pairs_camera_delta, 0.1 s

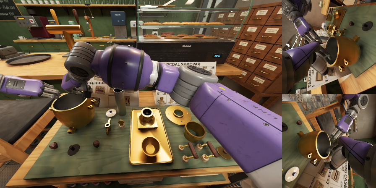R -254 -13 425, -1 29 96, -100 2 -2, 31, tips 15 24 124, 24 70 125, 6 70 125, -10 40 67. L -420 8 437, -2 26 97, -100 3 -3, 31, tips 15 -24 125, 24 -70 126, 6 -69 126, -10 -40 67. Base. Head -8 37. Camera 479, 0 -80 -60

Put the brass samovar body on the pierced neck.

R: position x=-16 y=+15 z=+16 rotation rx=+2.0 ry=-1.5 rz=-0.5 grip=+1 thumb thumb_x=+0 thumb_y=-1 thumb_z=+0 index index_x=+0 index_y=+0 index_z=+0 middle middle_x=+0 middle_y=+0 middle_z=+0 ring ring_x=+0 ring_y=+0 ring_z=+0 | L: position x=+1 y=+0 z=+0 rotation rx=-0.1 ry=-0.3 rz=+0.1 grip=+1 thumb thumb_x=+0 thumb_y=+0 thumb_z=+0 index index_x=+0 index_y=+0 index_z=+0 middle middle_x=+0 middle_y=+0 middle_z=+0 ring ring_x=+0 ring_y=+0 ring_z=+0
